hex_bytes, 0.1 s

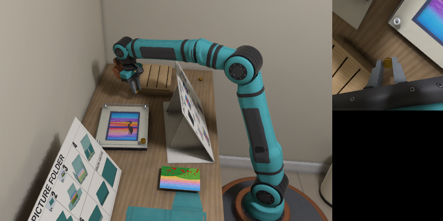R -106 921 1347, 22 97 -2, -61 12 -79, 21. Base. Camera 1001, 3 61 79, 100 -4 0

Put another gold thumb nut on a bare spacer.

7F282E7EC8217DB6CAFFF800800800
